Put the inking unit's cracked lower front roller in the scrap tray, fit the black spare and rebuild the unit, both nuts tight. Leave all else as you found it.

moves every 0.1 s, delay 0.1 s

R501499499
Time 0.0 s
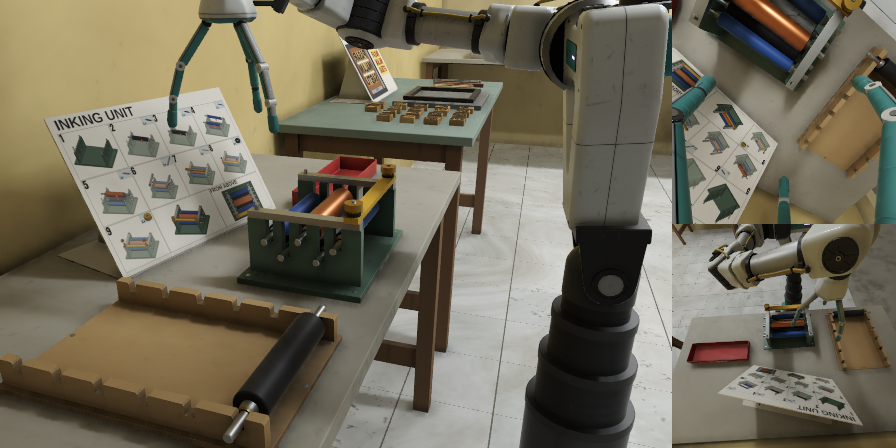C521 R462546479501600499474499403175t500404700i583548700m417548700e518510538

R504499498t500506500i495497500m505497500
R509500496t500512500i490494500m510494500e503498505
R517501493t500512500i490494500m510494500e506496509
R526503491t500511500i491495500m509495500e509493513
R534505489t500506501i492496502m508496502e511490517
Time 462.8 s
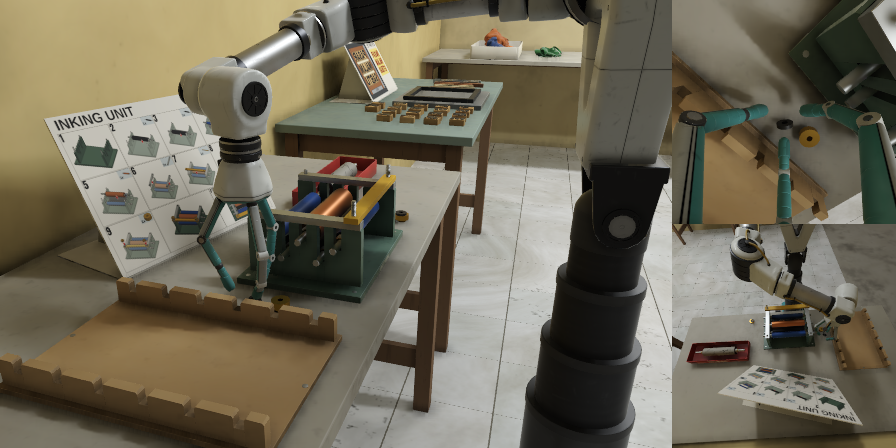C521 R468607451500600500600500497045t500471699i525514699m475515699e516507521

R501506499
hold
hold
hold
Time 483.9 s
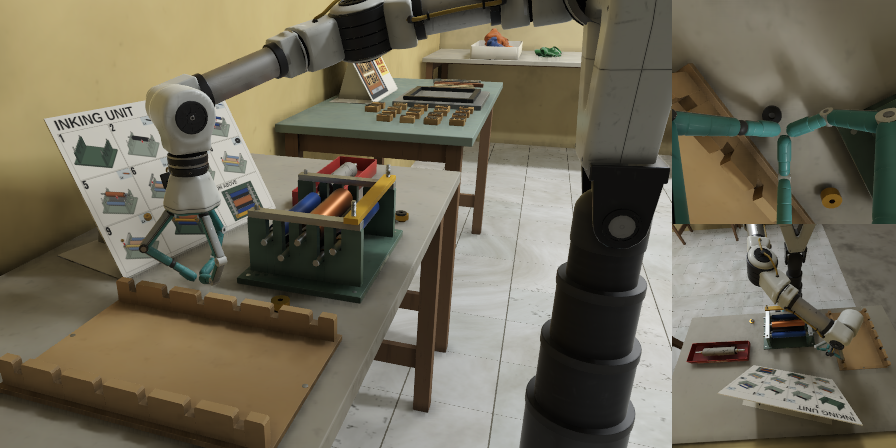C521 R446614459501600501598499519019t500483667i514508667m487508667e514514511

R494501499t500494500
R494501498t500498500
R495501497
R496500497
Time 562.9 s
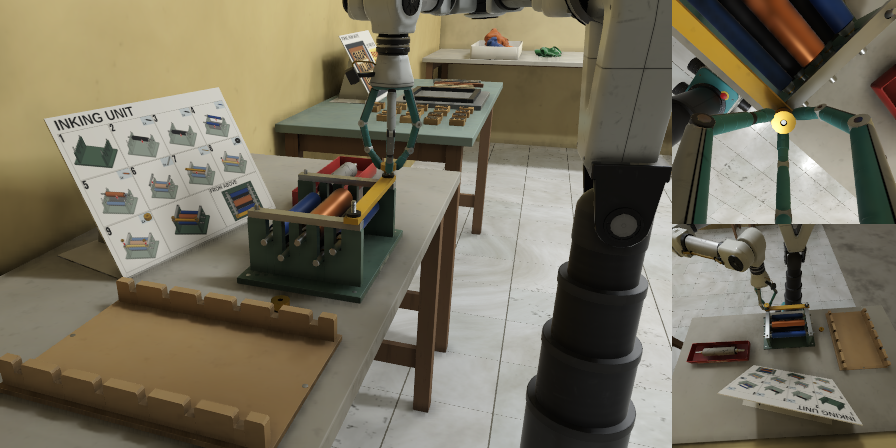C521 R527576515500600500527500596023t500482699i516508699m485507699e583499582

R500501499501565500500
R499501500500564500500
R499501500500564500500e505500501
R499501500500565501500e505499501
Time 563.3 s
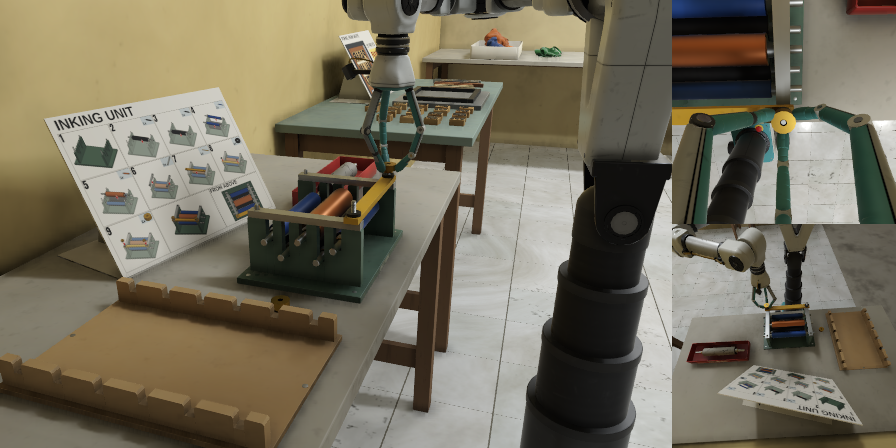C521 R527576514500600500588499548023t500482699i516509699m485507699e583500582

R499501500501565500500e503499501
R499500500501565500500i480484491e503501501
R499500500501565500500e503502501
R500500500500565500500e504502501
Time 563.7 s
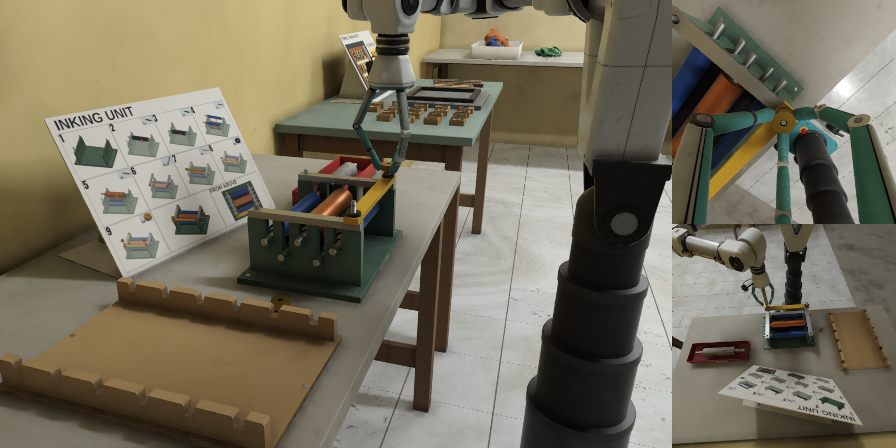C521 R527576514501600500595499469023t500482699i516509699m485507699e583500582

R500501500500565500500e504502501
R500501501500565500500e505502501
R500501501501564500500e504501501
R500501501501564500500e503501501
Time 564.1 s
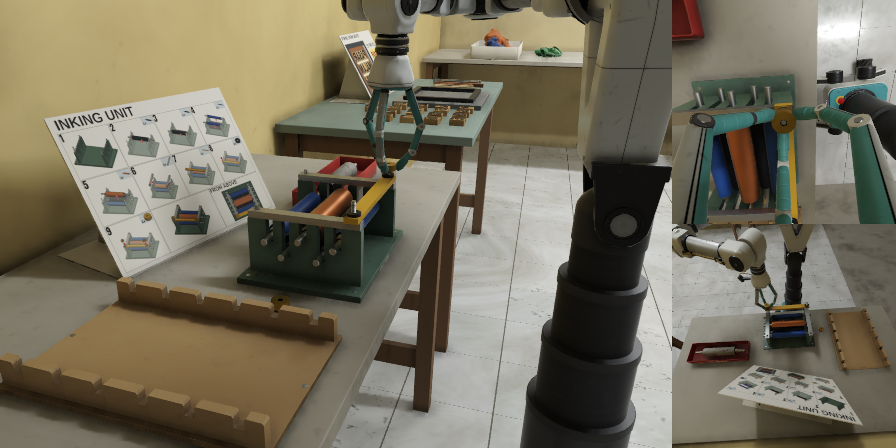C521 R527576514501600499543499410023t500482699i516509699m485507699e583500582

R500501501501565500500
R500500501500561500500
R500500501500543500500
hold
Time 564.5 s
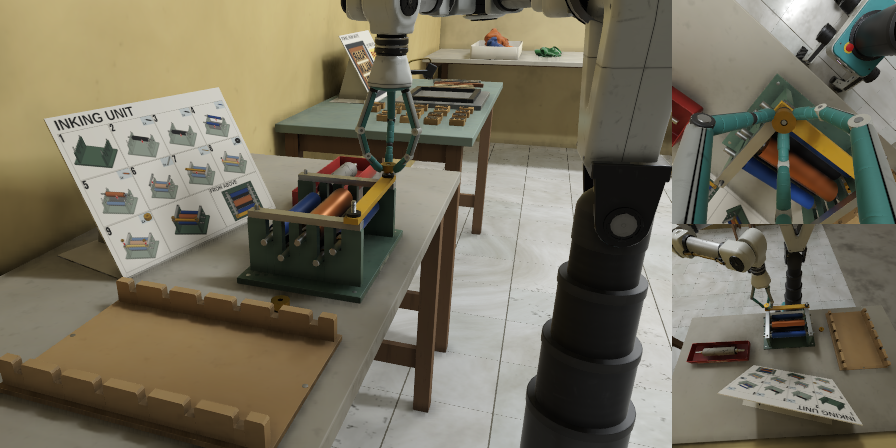C521 R526576514500600499468500405023t500482699i517509699m485508699e583501582

R501501500
hold
hold
Rt500514496i484487494m515486493
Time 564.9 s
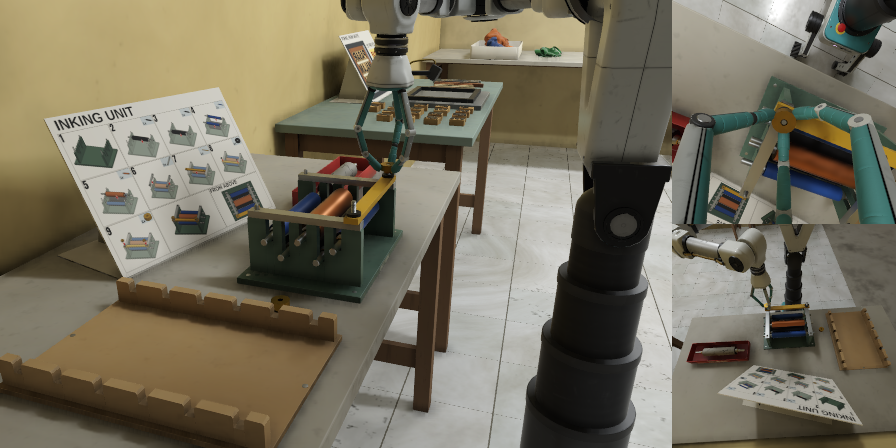C521 R526576514500600499458499409025t500481699i518509699m485509699e583501582

Rt500505499i495496498m505495498
Rt500499500i501500500m499500500
Rt500499500i501501500m499501500
Rt500498500i501500500m498500500
Rt500498500i501500500m498500500
Rt500494500i504502500m494503500
Rt500494500i507504500m492505500
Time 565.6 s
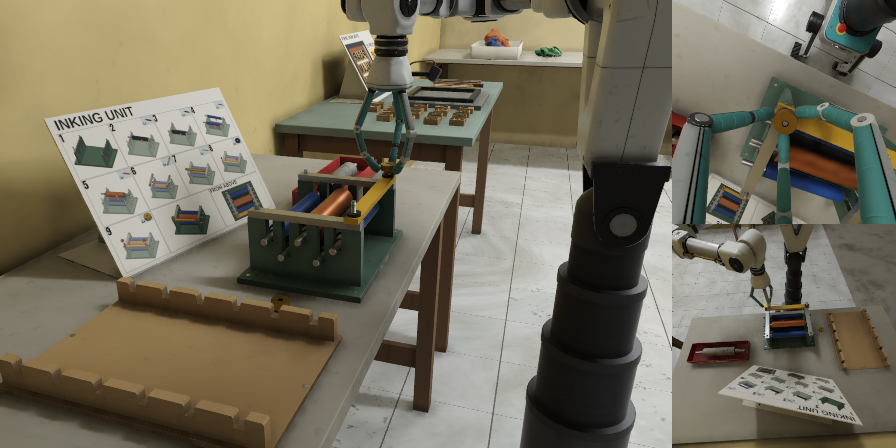C521 R526577515501600499458500409031t500478699i520511699m482510699e583501582

Rt500495500m494504500
Ri502502500
R501498498500496500500
R501499498500478500500t500499500
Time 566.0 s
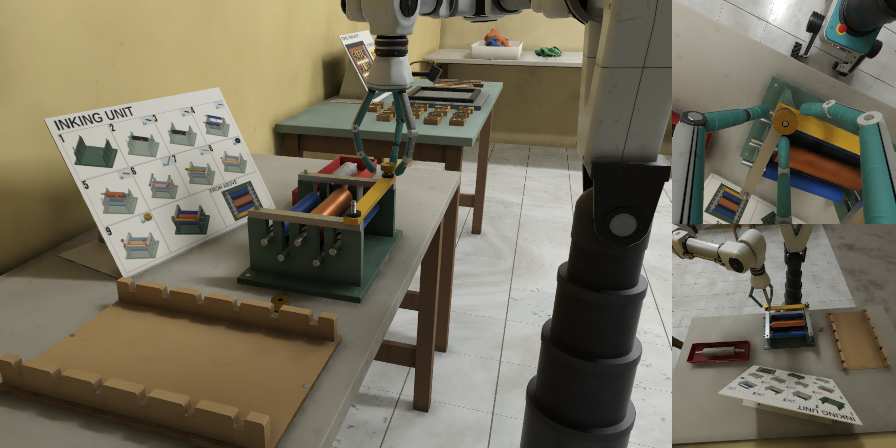C521 R526577514501600499461500408043t500473699i525514699m476514700e583501582

R501499498500456500500
R501499499500441500500e504497501
R500499499500436500500e504496501
R500499499500436501500e505496501
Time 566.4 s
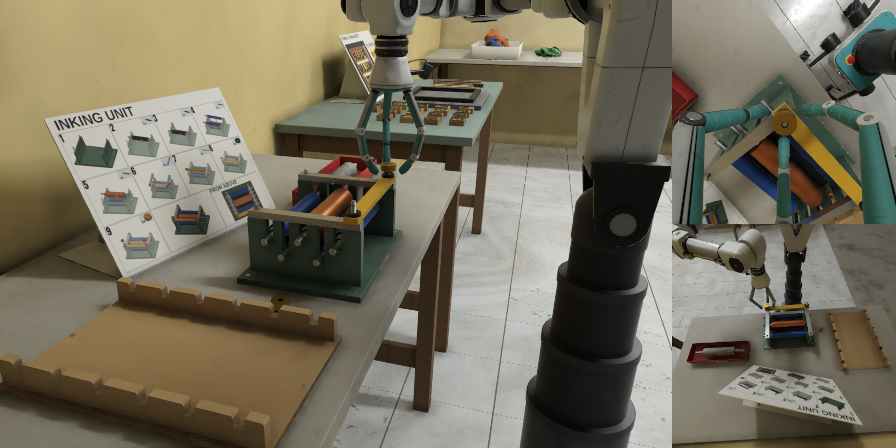C521 R527577515501600500521499402044t500472699i525514699m476514700e583501582

R500499499500436501500
R501499499500435500500
R501498499501435500500
R500499498501435500500
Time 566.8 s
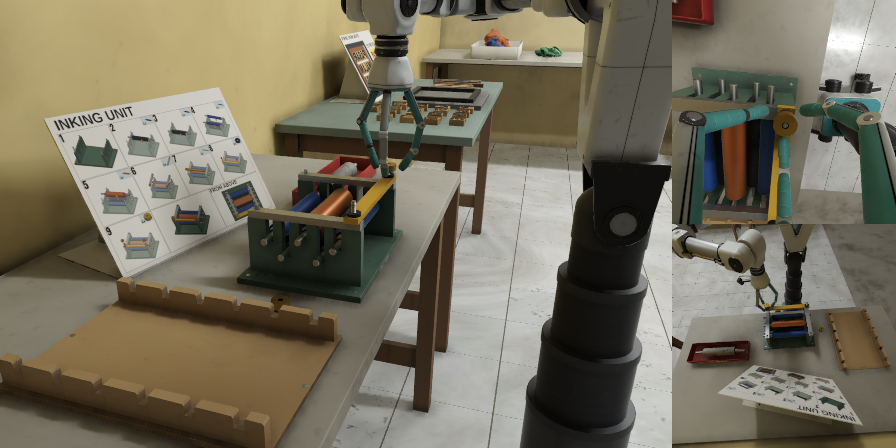C521 R527577515501600500585499448044t500472699i525514699m476514700e583501582

R500499498500435500500e503497501
R500498498500435500500e503496501
R501498499500435500500e504496501
R501498499500435500500
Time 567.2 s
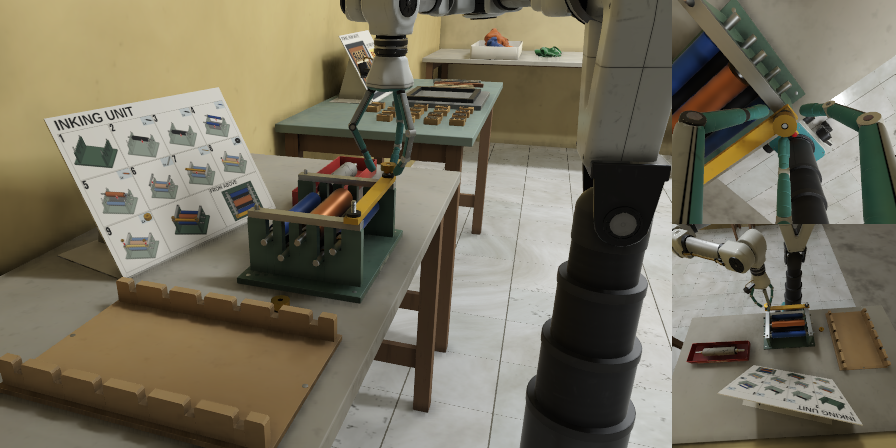C521 R526576515500600501597499526044t500472699i525514699m476514700e582500582

R501498499500435500500
R501499499500435500500
R501499499500435500500
R501499499500435500500e505497501
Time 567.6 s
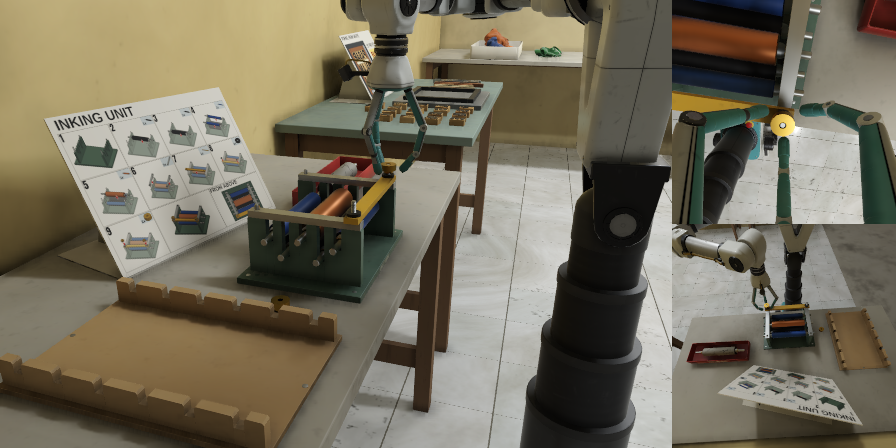C521 R527576515500600501547499588044t500472699i525514699m476514700e582500582

R501499498500435500500e504496501
R501499498500435500500
R501500499500435500500
R501499499500435500500
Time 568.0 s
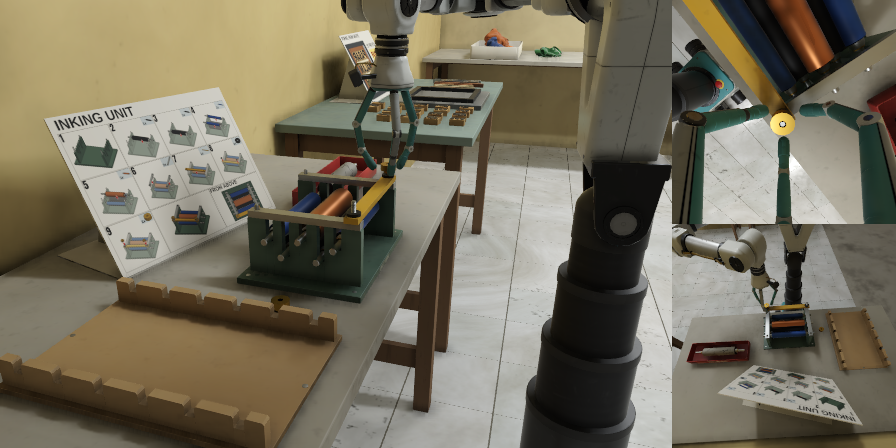C521 R527576515499600500469499595044t500472699i525514699m476514700e582499582

R501499499500435500500
R501499499500435500500e504497501
R500499499500435500500
R500499499500435500500
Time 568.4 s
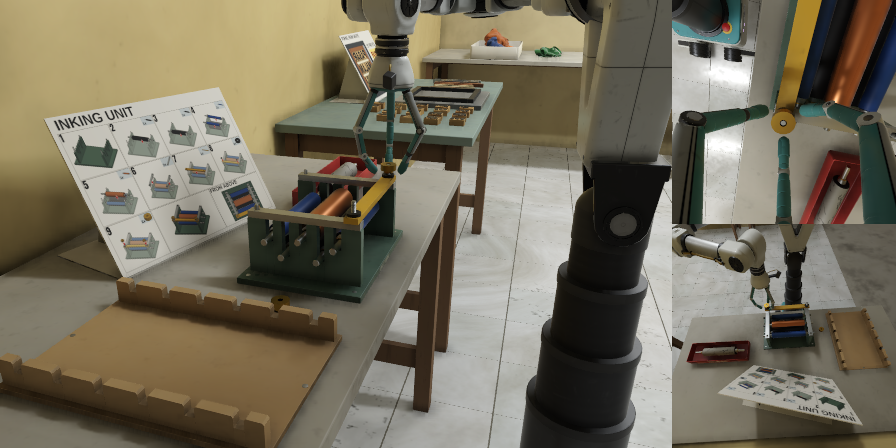C521 R526577515499600500409499542044t500472699i525514699m476514700e583499583

R500498498500435500500
R501498498500436500500
R501498498500439500500e503497500
R501499498501458500500
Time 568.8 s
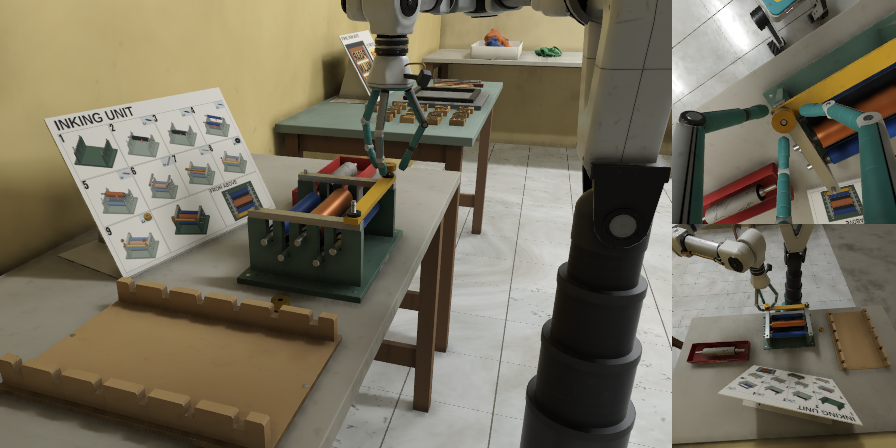C521 R526576515500600499406499465044t500472699i525514699m476514700e583499583

R501499499501479500500
hold
R500499499500499500500
hold
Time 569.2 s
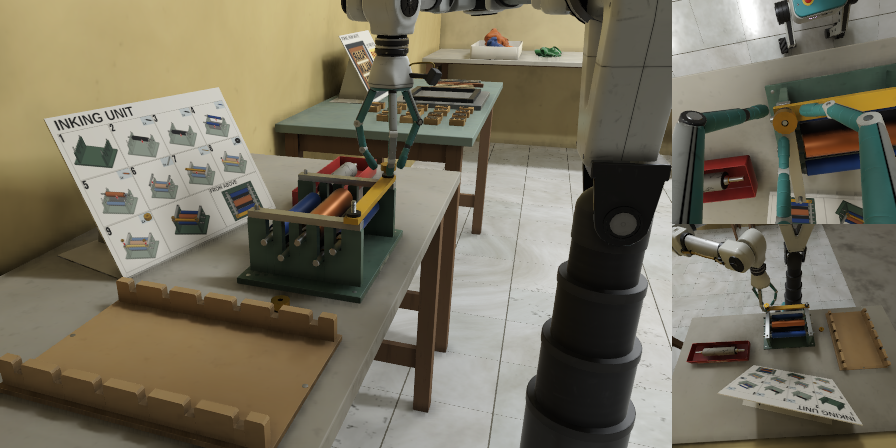C521 R526576515500600499415500448044t500472699i525514699m476514700e582498582

hold
Rt500502500i498499500m503499500
Rt500504500i496498500m505498500
hold
Rt500504500i496498500m504497500
Rt500504500i496498500m504497500
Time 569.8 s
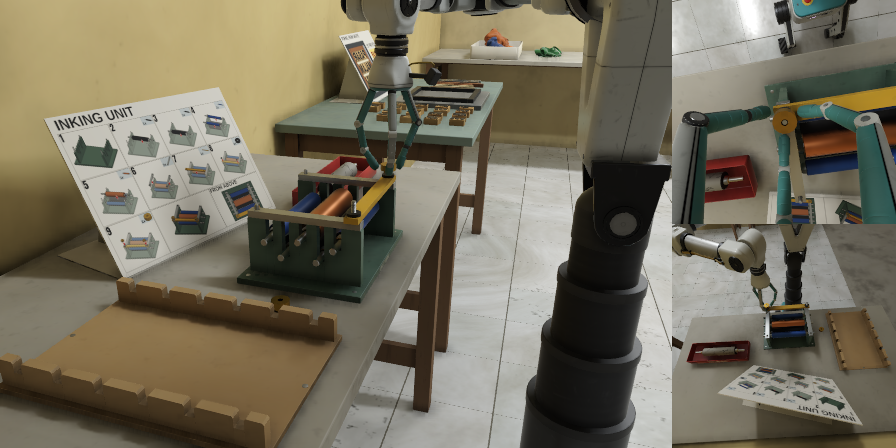C521 R526576515500600499415500448035t500476699i521512699m480512700e582498582

Rm504497500
Rt500504500i496498500m504498500
Ri501500500m504498500
R501499499500504500500t500499500m504498500
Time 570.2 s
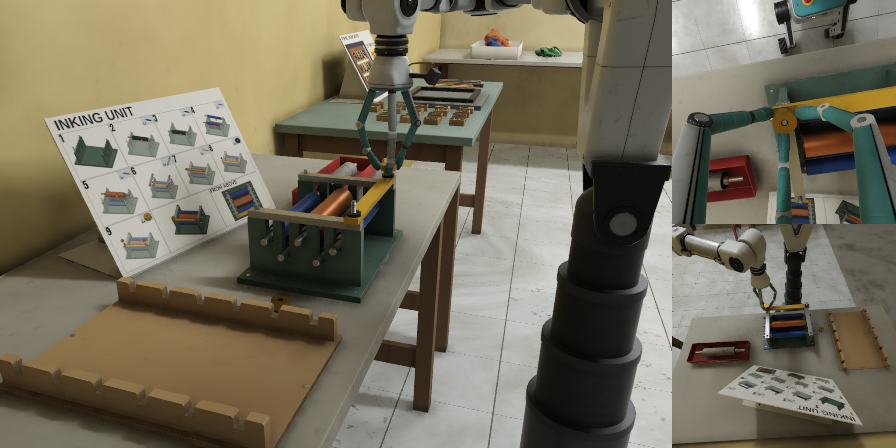C521 R526576515500600499415500448027t500480699i519511700m485509700e582498582

R501499499500523500500t500503499i495497498m504497498
R501499498500544500500t500509497i487493496m511493495
R501499498500559500500
R501499498500564500500t500510497i487493496m513491495
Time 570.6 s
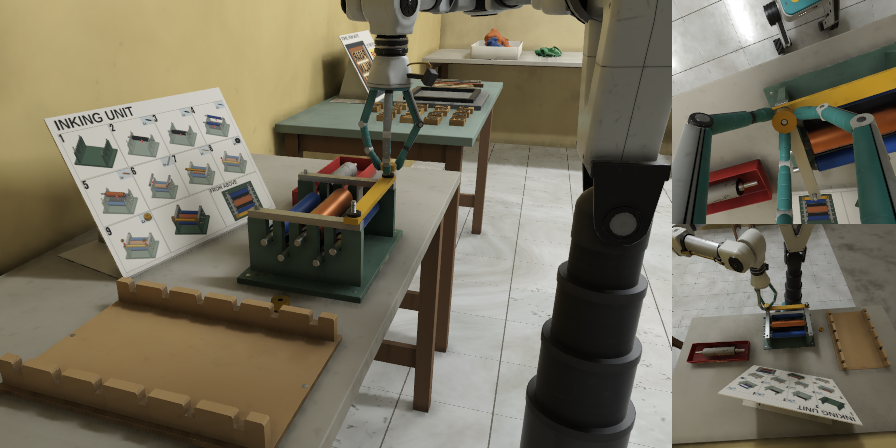C521 R526576515500600499402500480024t500481699i517510699m487509699e582499582

R501498498500565500500t500512497i486492496m515490494e504499501
R500498498500565500500t500514496i484491495m517488493e504498501
R500498498500565500500t500516495i482490493m519486491e504499501
R499498498500565501500t500514496i485491494m517488493e504501501
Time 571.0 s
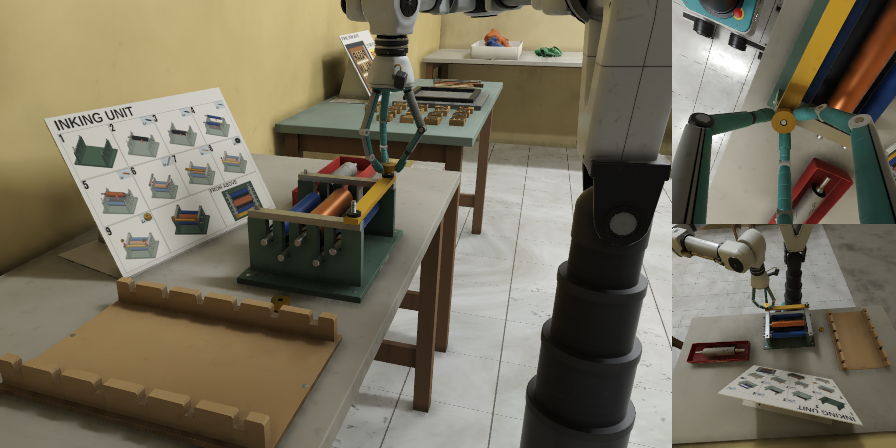C521 R527576515500600500418500557023t500481699i516509699m487509699e582499582

R499498498500566501500t500516495i483490493m520487491e505501501
R499498498500566501500t500518494i481488492m522486490e505501501
R499498498500566500500t500519494i480488492m523485490e504501501
R499498498500565500500e503501500
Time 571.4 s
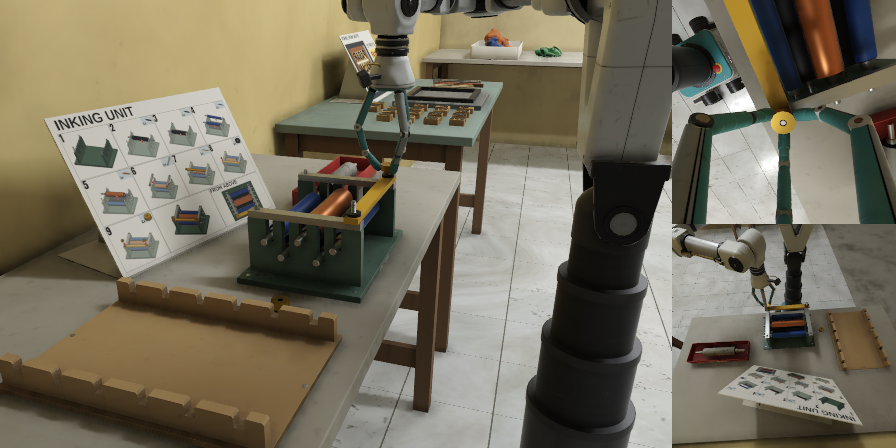C521 R527577515499600500485500599022t500481699i515509698m486508699e583499583

R499498498500565500500
R499499498501566501500
R499499499501566501500
R499499499501566501500i481486492m523483489
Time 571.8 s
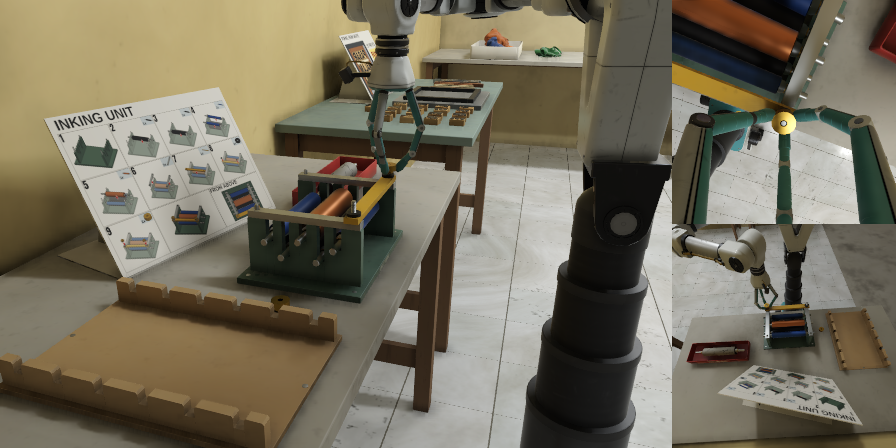C521 R527577514500600501562499578022t500482698i515510698m486509699e582500582

R499499500500565500500e505500501
R499499500500565500500e505498501
R498498500500566500500
R499498500501566501500
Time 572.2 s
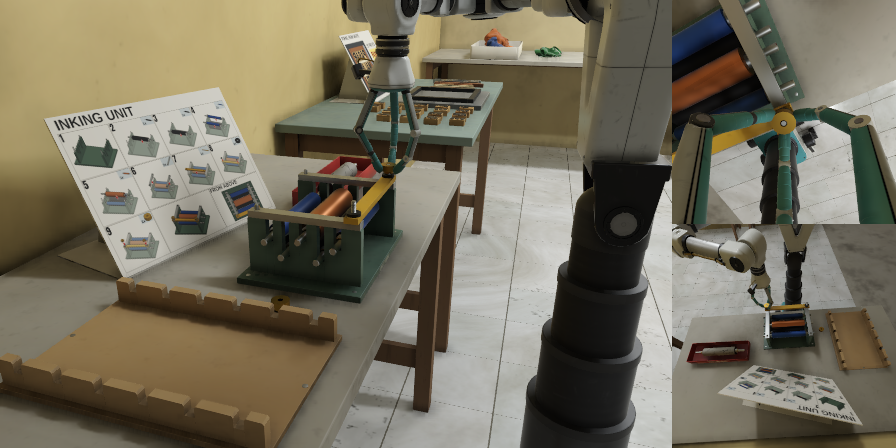C521 R527577514501600500600499498022t500482698i515510699m486509699e583500582

R499498500501566501500
R499498500501565500500
R499499501500565500500e504500501
R500499501500566500500e505499502
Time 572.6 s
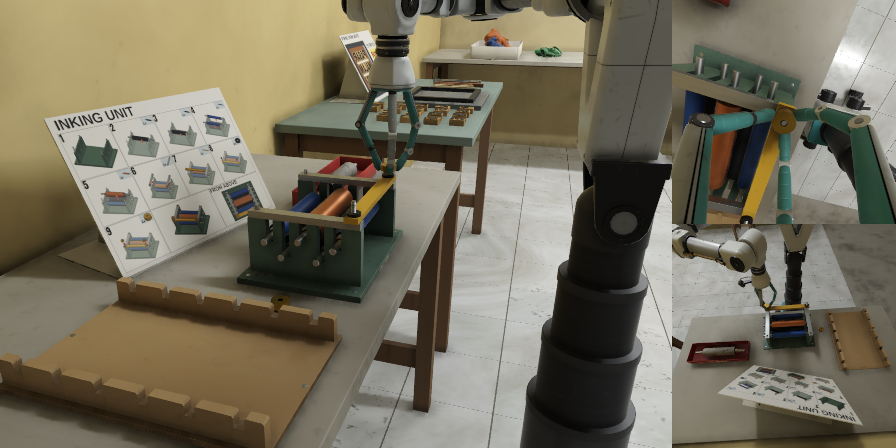C521 R527577514501600500574499433022t500482698i515510699m487509699e582501582

R500498501500566501500e505499501
R500498500501566500500e504500502
R501499500500565500500e504501500
R501499500500562500500e504501500
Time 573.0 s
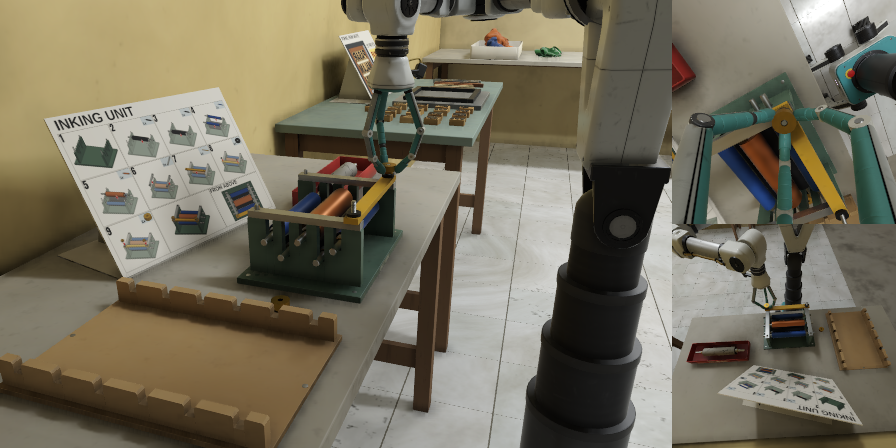C521 R526577514501600499502499400022t500482698i516510699m487509699e583501582

R501499500500543500500
hold
hold
R502498499501501500500t499518494i480485492m522482490
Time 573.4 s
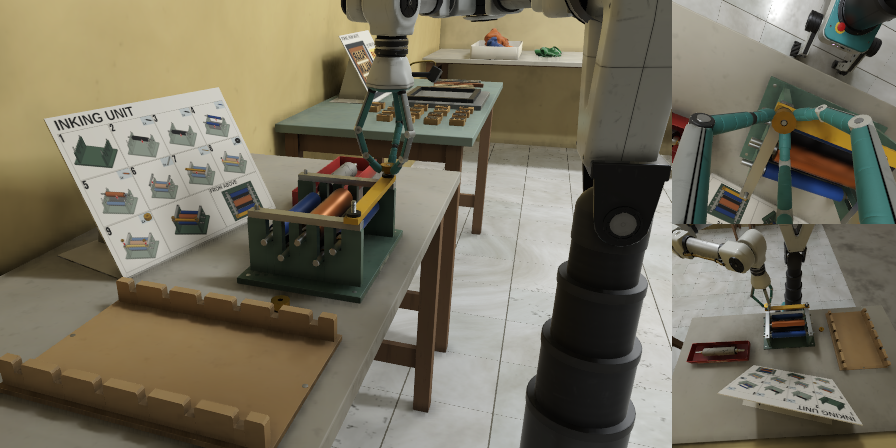C521 R526577514500600499456499410022t500482698i516510699m487509699e583501582

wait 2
R501499499500500500500t499514496i485489494m517486493
Rt500505499i495496499m506495498
Rt500499500i500501500m499500500
Rt500499500i501501500m499501500
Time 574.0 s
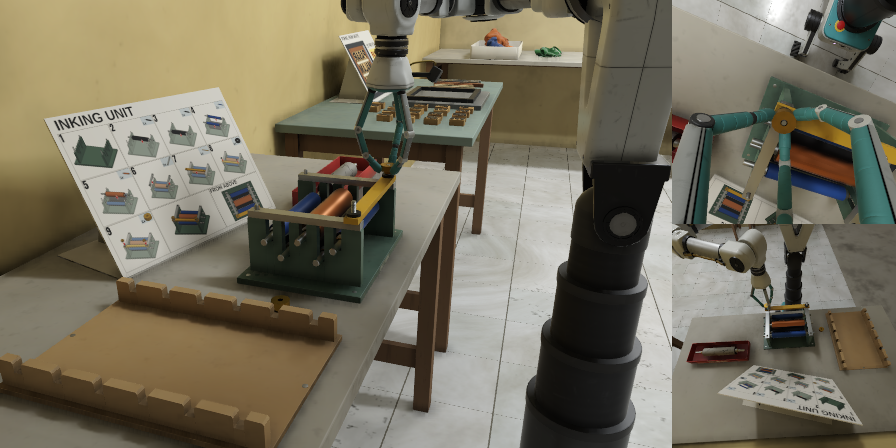C521 R526577514500600499455500411026t500480699i517511699m485510700e583501582

R501499499t500498500i501501500m498501500
R501499499t500498500i502501500
Rt500494500i505502500m494503500
Rt500494500i507503500m492503500
Ri505502500
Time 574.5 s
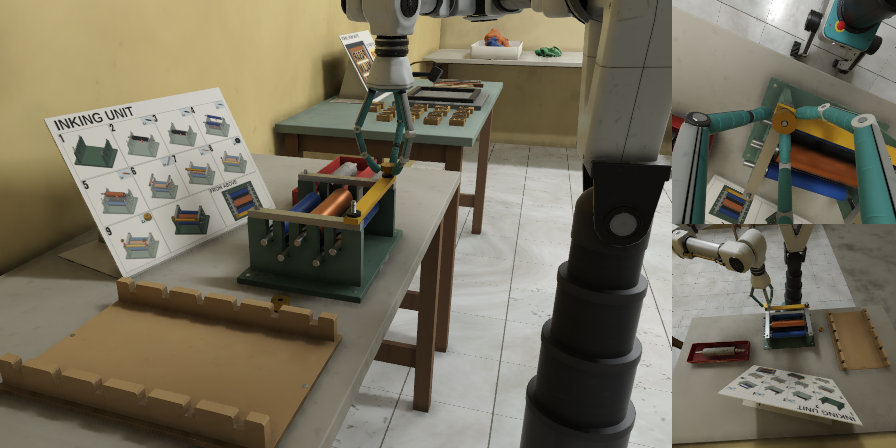C521 R527577514500600499455500411037t500474699i522513699m480513700e583501582

hold
R501499499500496500500t500499501
R501499499500477500500
R501499499500456500500
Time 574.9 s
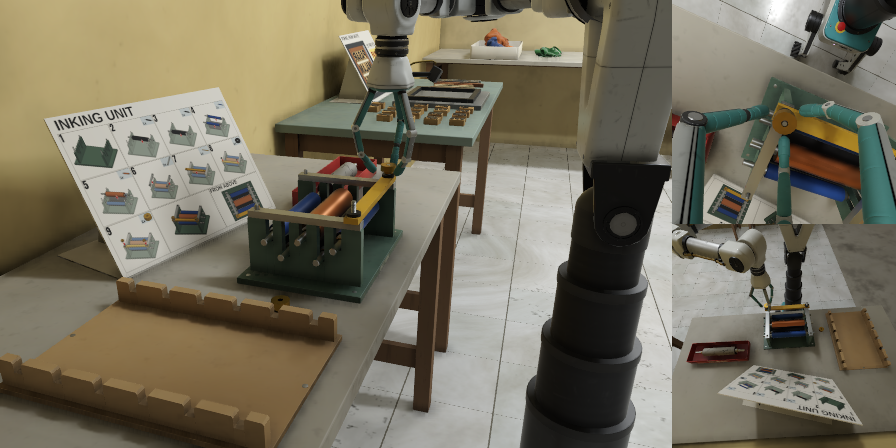C521 R527577514500600499463500407043t500472700i524514699m476514700e583501582

R501498498500441500500
R501498498500436500500e503497501
R501499499500435500500e504496501
R500499499500435500500
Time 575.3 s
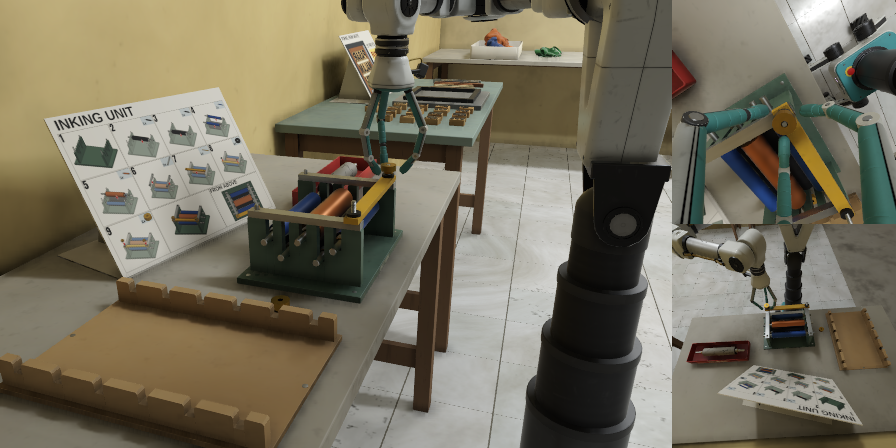C521 R527577514501600500547499412043t500472700i524514699m476514700e583501582

R501499499500435500500
R501499499501435500500
R501499499500434501500
R501498498500434501500e505497501
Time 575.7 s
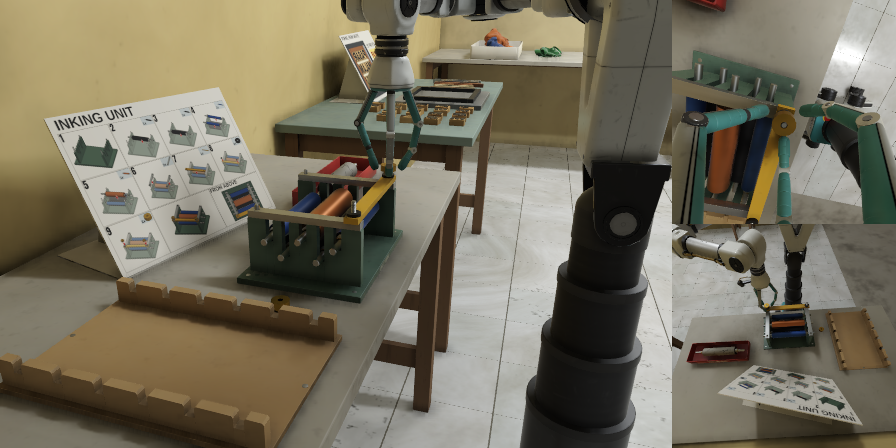C521 R527577514501600501593499464043t500472700i524514699m476514700e583501582

R501498498500435500500e504496501
R501498498500435500500e503496501
R500500499500435500500e504499501
R500500499500435500500e504500501
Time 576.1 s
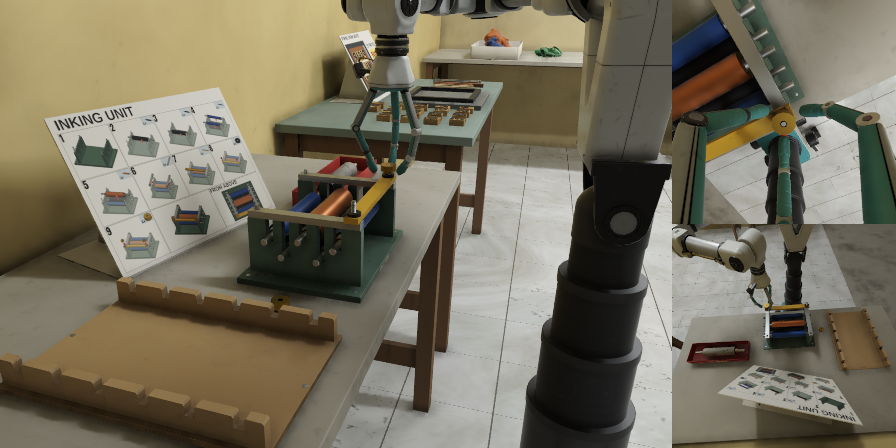C521 R527577514500600501590499543043t500472700i524514699m476514700e583500582

R500499499500435500500e504499501
R501499499500434500500e504499501
R501500499500434500500e504499501
R500500499500435500500
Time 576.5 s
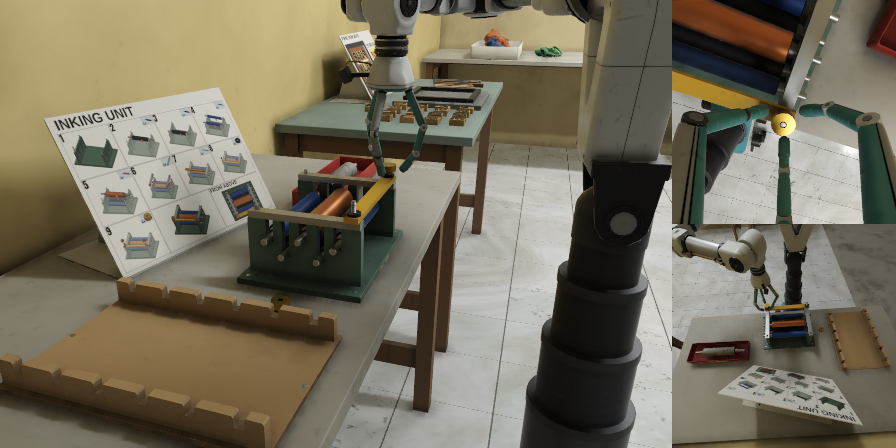C521 R527577515500600501520499598043t500472700i524514699m476514700e582499582

R500499498500435501500
R501498498500435500500
R501498499500434500500
R501498499500435500500e505497501
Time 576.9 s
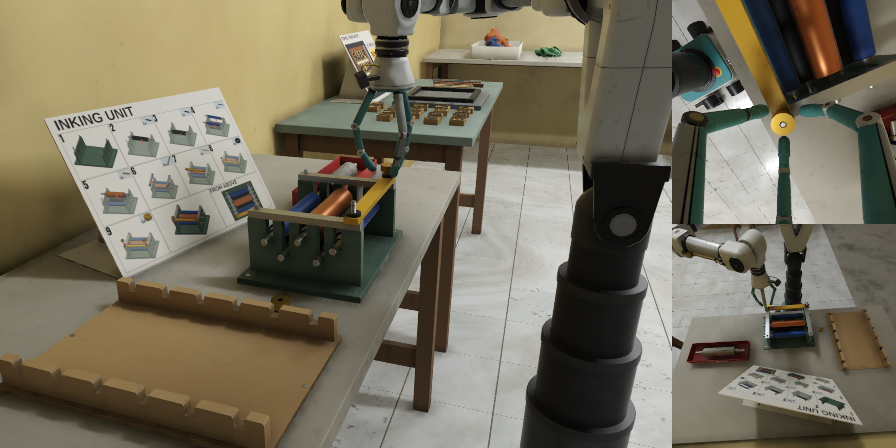C521 R527577515499600500451500587043t500472700i524514699m476514700e582499582

R500499499500435500500e504496501
R500498498500435500500e503496501
R500499498500434500500
R501499498500434500500
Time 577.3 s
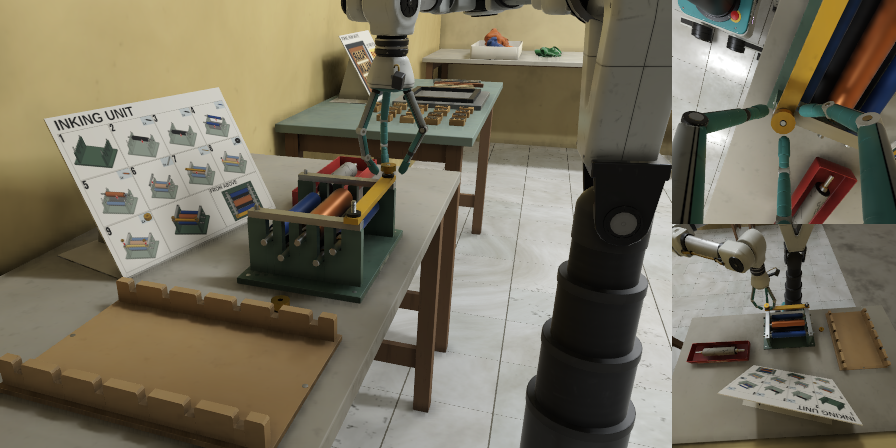C521 R526577515499600499403500524043t500472700i524514699m476514700e582498582

R501499499500435500500
R501499499500439500500
R500499499500457500500
hold
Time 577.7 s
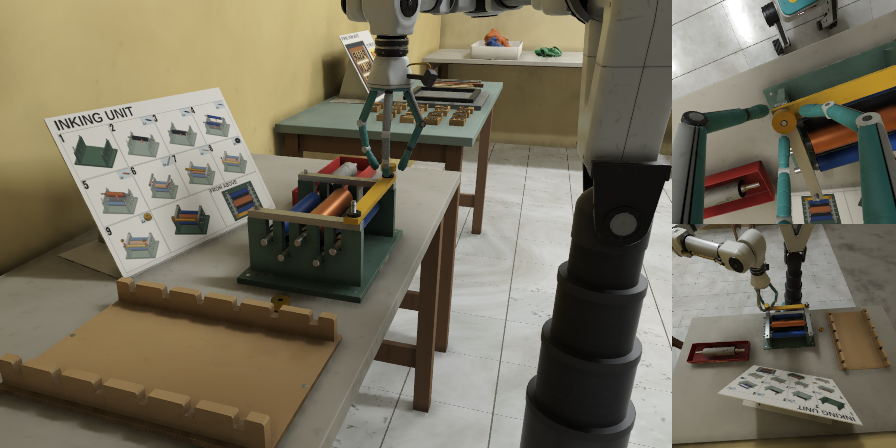C521 R526577514500600499412499453043t500472700i524514699m476514700e583499582

hold
hold
hold
Rt500506500i496497500m505497500
hold
